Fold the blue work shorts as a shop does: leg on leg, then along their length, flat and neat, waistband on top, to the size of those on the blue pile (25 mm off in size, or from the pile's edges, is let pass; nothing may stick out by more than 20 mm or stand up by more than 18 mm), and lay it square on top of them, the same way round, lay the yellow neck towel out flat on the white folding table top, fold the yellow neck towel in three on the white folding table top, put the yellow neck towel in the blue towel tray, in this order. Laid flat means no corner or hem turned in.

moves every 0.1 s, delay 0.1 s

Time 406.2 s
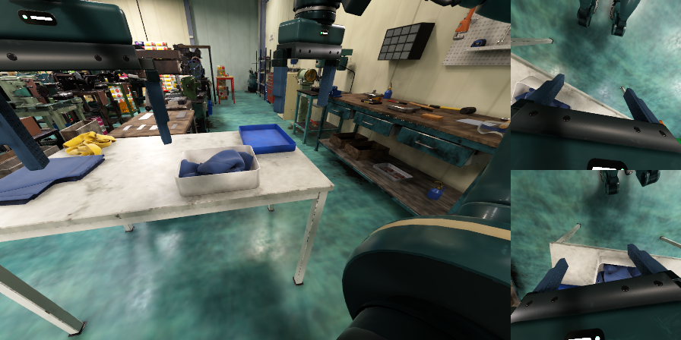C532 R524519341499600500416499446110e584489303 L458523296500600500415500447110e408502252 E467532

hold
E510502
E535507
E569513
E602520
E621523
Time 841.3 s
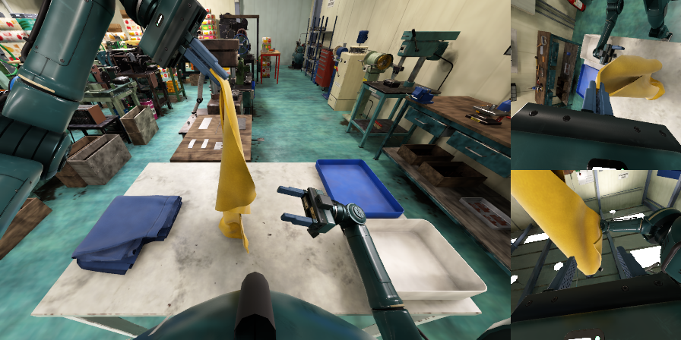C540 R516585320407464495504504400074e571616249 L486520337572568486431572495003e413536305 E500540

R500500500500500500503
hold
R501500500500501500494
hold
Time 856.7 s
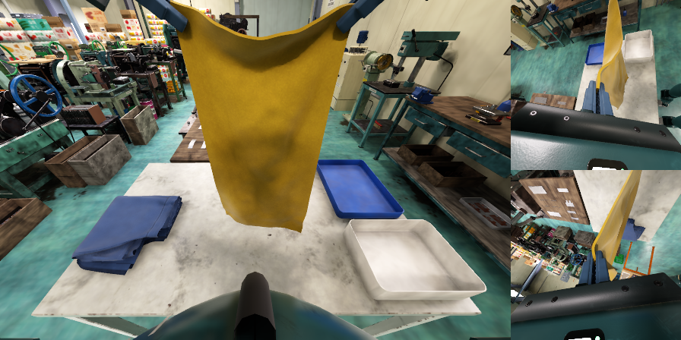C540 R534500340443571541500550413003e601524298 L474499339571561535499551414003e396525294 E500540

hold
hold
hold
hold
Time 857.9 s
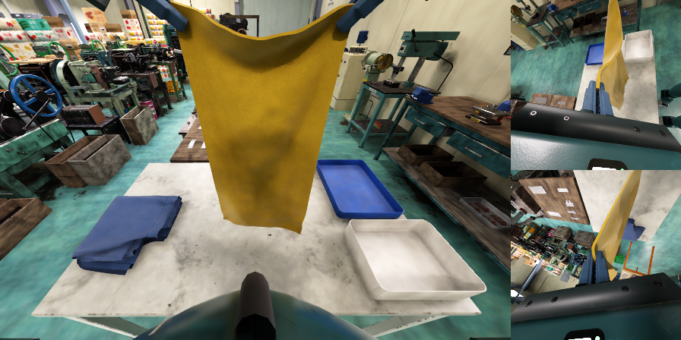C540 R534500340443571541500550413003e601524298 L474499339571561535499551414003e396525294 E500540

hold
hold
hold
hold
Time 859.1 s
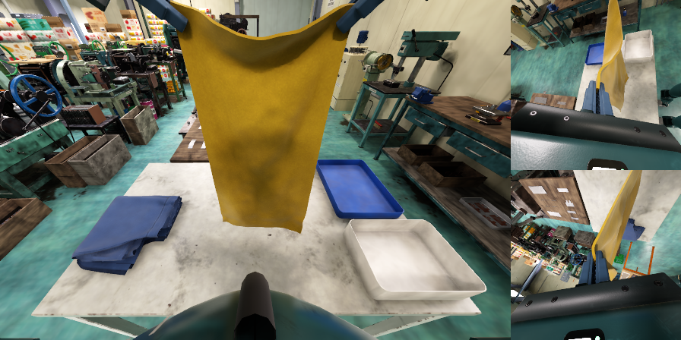C540 R534500340443571541500550413003e601524298 L474499340571560536499551414003e396525294 E500540

R501500538509501499500 L499501538508498502500
R501501539509502500500 L498501537509498501500
R501500537509501500500 L499501535509498501500
R500500536510501499500 L500501536509497501500
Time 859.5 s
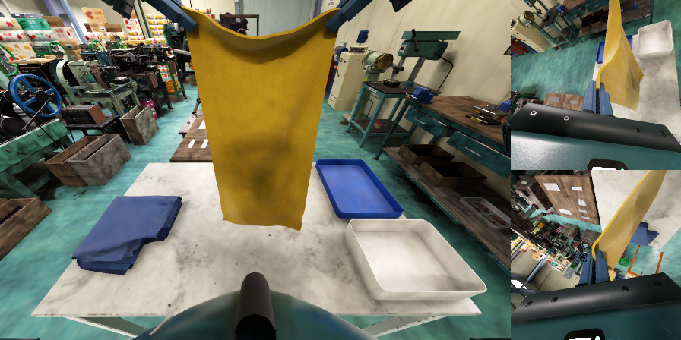C540 R534500355444567549500559420003e598525300 L473500355569558544500561420003e400525296 E500540

R501500537510501499500 L501501536509497501500
R501501537509502499500 L500500536509498502500
R500501536509502499500e493500504 L499499536510498502500e511497505
R500500536510501499500 L499499536510498501500
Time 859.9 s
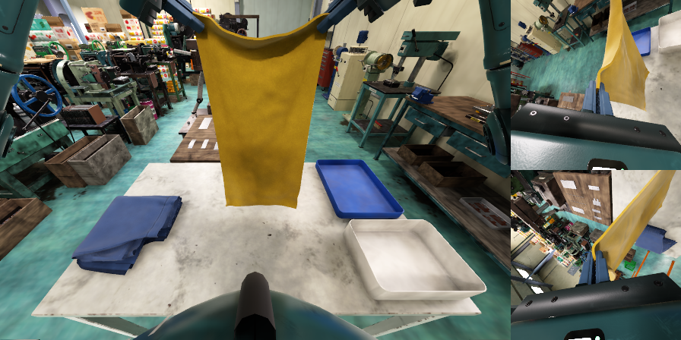C540 R534500370446561558500569428003e595526302 L473500370566554552500570428003e405525300 E500540

R501499536510501500500 L499499536509498501500
R501499536509501500500 L499499535509498501500
R501500536509501499500 L499500536509497502500
R501499535509501499500 L499500536509497502500
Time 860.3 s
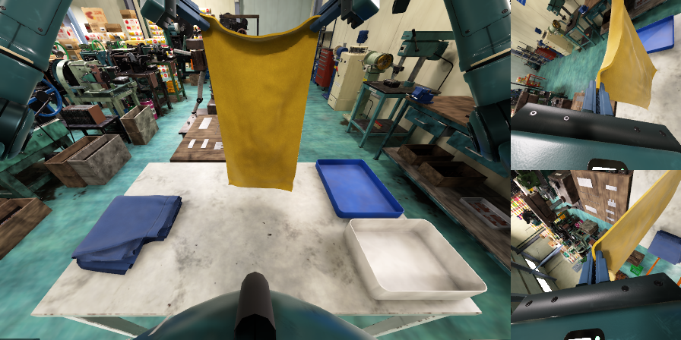C540 R535500386447553566500578437003e590525304 L473499385564548561500579438003e410524302 E500540

R500499535509502499500 L499500535509498502500
R501498535509502499500 L498501535510498501500
R500499536510501499500 L498501536510498501500
R501499535510501500500 L498501535509498501500
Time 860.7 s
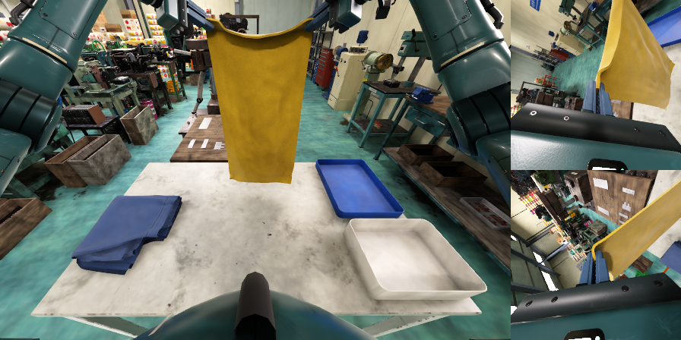C540 R535500400449546573501585447003e583524307 L472500400561541568500586449003e418523306 E500540

R502500535509501500500 L499499535509498502500
R503500532509501500500 L499500533509498502500
R502511518506501500500 L499511519506498501500
R502523504504501500500 L499524504504498500500
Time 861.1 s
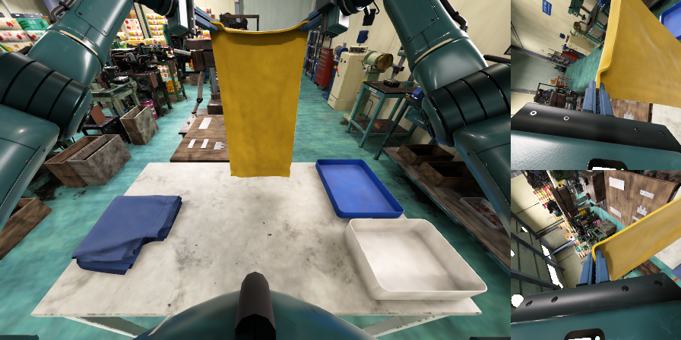C540 R535501414449536578501591458003e574522309 L472501414558534574499591459003e431519308 E500540

R502533496502501500500e528535499 L499533495e464538501
R500538488 L499538488
R500545478 L499544478
R499548469 L498548469
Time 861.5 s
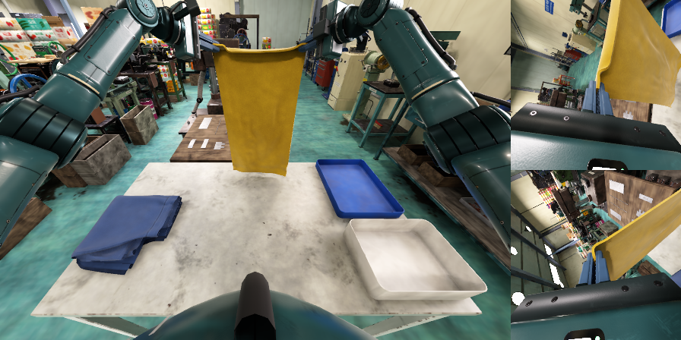C540 R535515411450534580500592460003e583534308 L472515411557532576499592461003e420531308 E500540

R497547463499500500500 L498549462499501500500
R498543459497500500500 L499545460497501500500e461530477
R500543458495499500500 L499543460495501499500
R501544458495499500500 L499542459495502499500
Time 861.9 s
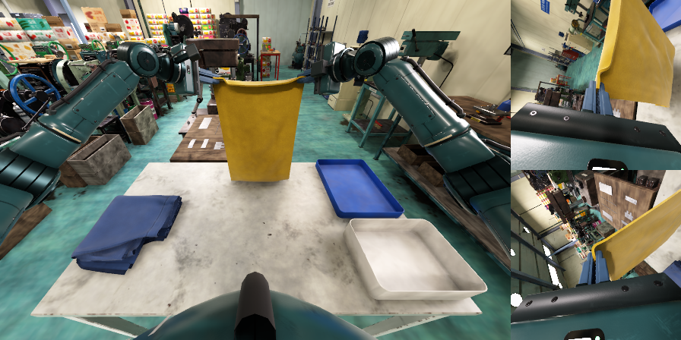C540 R535534396451536579500591458003e598551301 L471534396558534575499591459003e403547300 E500540

R501543460495500500500 L498542459495502499500
R501542460494500500500 L498542458494502499500e473516473
R501541460494500500500 L499541460494502499500
R502542460495500500500 L500541459494502499500
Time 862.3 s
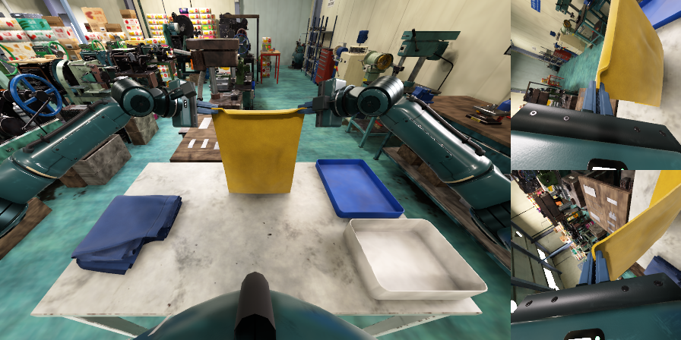C540 R535551379450542576501588452003e609561291 L471551379560538571500588453003e391556290 E500540

R503542460495500500500 L500541458495502499500
R502543459495500500500 L500541457495501499500
R501543460495500500500 L500542458495501500500
R500544460495500500500 L500543459495501500500
